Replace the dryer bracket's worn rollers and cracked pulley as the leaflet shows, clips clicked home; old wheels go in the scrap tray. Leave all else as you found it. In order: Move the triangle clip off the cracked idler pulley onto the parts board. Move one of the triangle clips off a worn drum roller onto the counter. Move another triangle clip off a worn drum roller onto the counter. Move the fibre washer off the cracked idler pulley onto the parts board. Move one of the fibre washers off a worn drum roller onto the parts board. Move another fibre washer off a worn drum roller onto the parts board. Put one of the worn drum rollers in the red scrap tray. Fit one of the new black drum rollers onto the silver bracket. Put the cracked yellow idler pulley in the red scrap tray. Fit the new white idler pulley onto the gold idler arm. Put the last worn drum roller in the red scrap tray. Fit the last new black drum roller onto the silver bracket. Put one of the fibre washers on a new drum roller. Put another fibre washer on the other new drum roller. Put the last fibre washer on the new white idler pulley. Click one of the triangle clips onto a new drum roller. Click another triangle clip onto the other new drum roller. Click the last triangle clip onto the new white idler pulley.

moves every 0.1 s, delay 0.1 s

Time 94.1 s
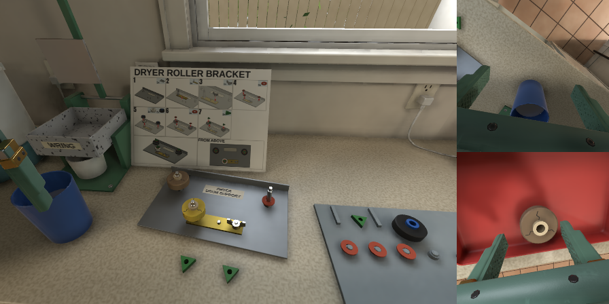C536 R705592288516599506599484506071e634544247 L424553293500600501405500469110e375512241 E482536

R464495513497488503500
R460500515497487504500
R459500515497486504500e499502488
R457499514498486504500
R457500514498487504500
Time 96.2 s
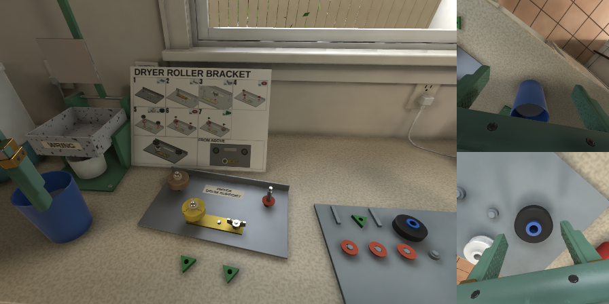C536 R644592309499600501574500568071e634544237 L424553293500600501405500469110e375512241 E482536

R501509500
R501513499
R501516498e499508498
R502515499
R501511500
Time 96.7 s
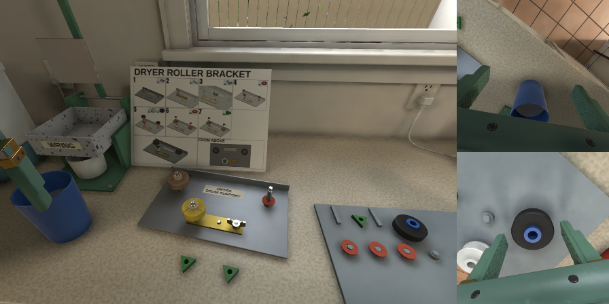C536 R645597308499600500574501568071e633546236 L424552293500600501405500469110e375512241 E482536

R500506500
R500503500
hold
hold
hold
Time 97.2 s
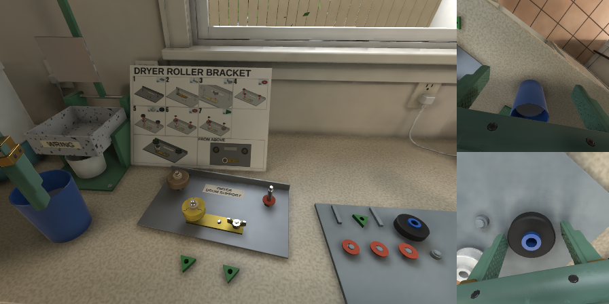C536 R645600308499600501574500568071e633547236 L424552292500600501405500469110e376511241 E482536

R500499499500500500460
R500499499500500500460
R500500500500500500460
R500500500500500500490
R500499500500500500490
R500499499500500500490
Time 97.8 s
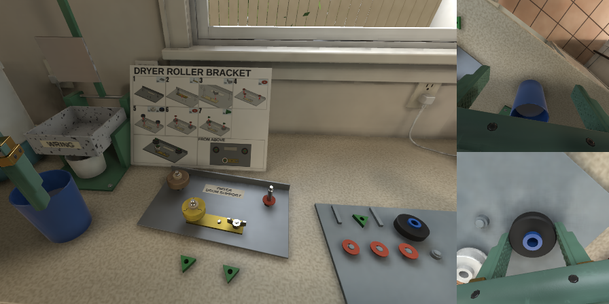C536 R645600308499600501574501568057e633547236 L424552292500600501405500469110e376511241 E482536

hold
hold
R500500500
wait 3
R500495500
R500490499
R499481499
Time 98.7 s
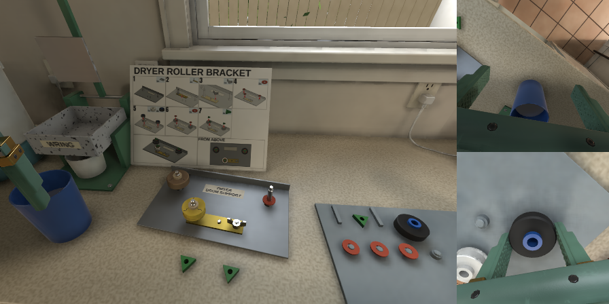C536 R645599308499600500574501568057e633546236 L424552292500600501405500469110e376511241 E482536

R497473500500499500500
R487470505500496500500
R475474508499492500500e501493509
R464483510499488500500
R457492511500485500500
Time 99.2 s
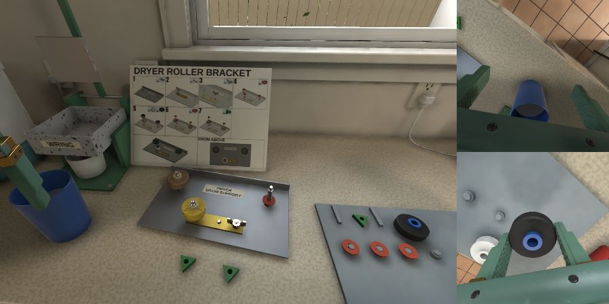C536 R640587310499600500570500572057e634542238 L424552292500600501405500469110e376511241 E482536

R454496512500484500500
R454495513500484501500e501502520
R456495514500485501500
R458496514500485501500
R458498512500484500500
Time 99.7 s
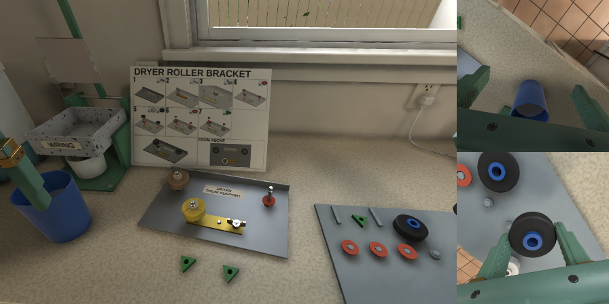C536 R616584317499600500547500588057e634542247 L424552293500600501405500469110e375512241 E482536

R457497512500484500500
R457496511500485501500
R457495509500485501500e494502531
R456495508500484501500
R456496508500484500500
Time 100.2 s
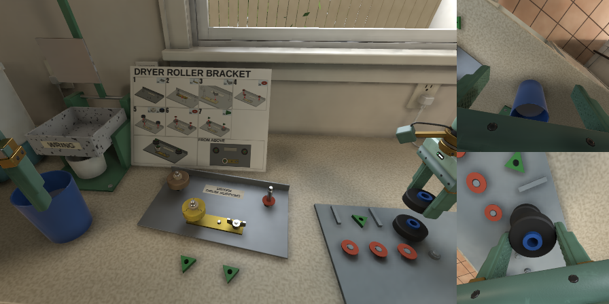C536 R594583323499600499521501598057e632541263 L424552293500600501405500469110e375512241 E482536

R457497508500485500500
R457498508500485501500
R458498509500485501500
R460498510501485501500
R459497510501485501500
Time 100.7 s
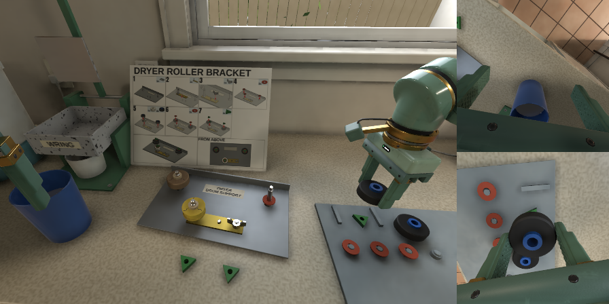C536 R571581328499600499492501600057e625540281 L424551292500600501405500469110e376511241 E482536

R457496510500485500500
R455497511500485500500
R455498512500485500500e470495534
R455499510500485501500
R456499509501485501500
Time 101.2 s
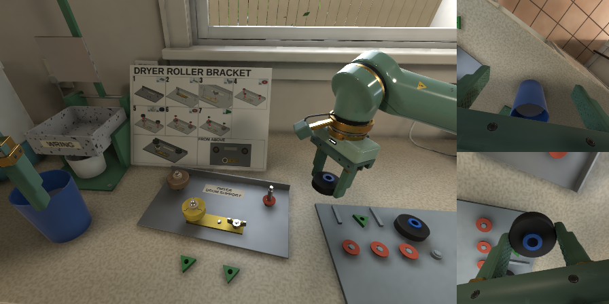C536 R548580333500600498466501594057e612538300 L424552292500600501405500469110e376511240 E482536

R455500508501485501500
R456500509500485501500
R464503508500488500500
R474508506501491500500
R488510503501495501500
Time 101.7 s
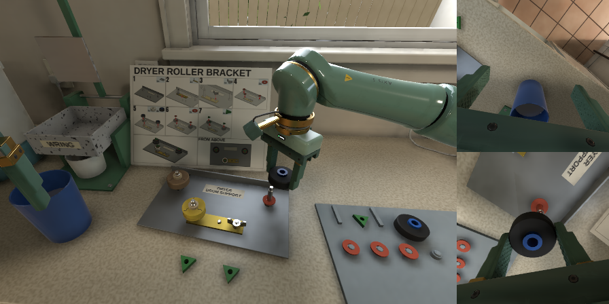C536 R526580338500600498442502582057e594537314 L424552292500600501405500469110e376511240 E482536

R497509501
hold
hold
R500499500
hold
